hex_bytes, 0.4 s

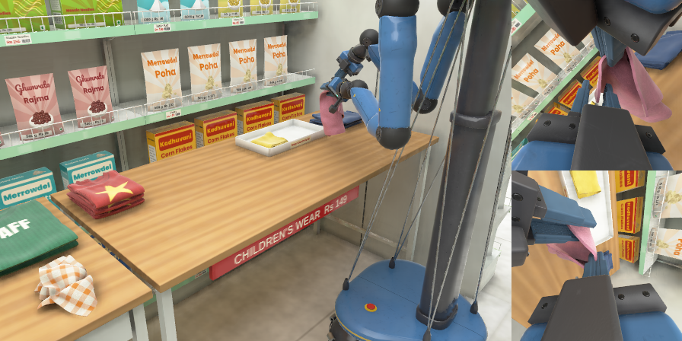R 331 359 1772, -44 78 45, -55 -63 56, 3. L 287 389 1732, -35 19 92, 68 72 11, 28. Base. Camera 1454, -1 40 92, 100 1 0

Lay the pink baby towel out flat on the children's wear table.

800800800800800800FFF7FF807820800800800D3F800800800
